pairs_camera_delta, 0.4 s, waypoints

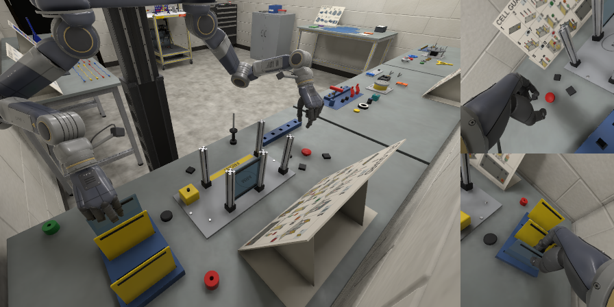R -293 153 546, 0 78 63, 64 48 -60, 1, tips 15 36 124, 24 51 126, 6 52 125, -10 40 66, -22 39 59. L 295 -126 852, 0 78 62, -37 -58 73, 20, tips 15 -23 124, 15 -72 126, 7 -43 74, -10 -40 66, -22 -39 60. Base. Camera 568, 0 -78 -63

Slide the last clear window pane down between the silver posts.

R: position x=+4 y=-32 z=-22 grip=-1 thumb thumb_x=+2 thumb_y=+19 thumb_z=-7 index index_x=-2 index_y=-8 index_z=-4 middle middle_x=-1 middle_y=-7 middle_z=-3 ring ring_x=+0 ring_y=+0 ring_z=-5 little little_x=+1 little_y=+1 little_z=-4 | L: position x=+0 y=+0 z=+0 rotation rx=+0.0 ry=+0.0 rz=+0.0 grip=+1 thumb thumb_x=+0 thumb_y=+1 thumb_z=+0 index index_x=+0 index_y=+0 index_z=+0 middle middle_x=+0 middle_y=+0 middle_z=+0 ring ring_x=+0 ring_y=+0 ring_z=+0 little little_x=+0 little_y=+0 little_z=+0 | base forward=+0 left=+0 turn_left=+0.0
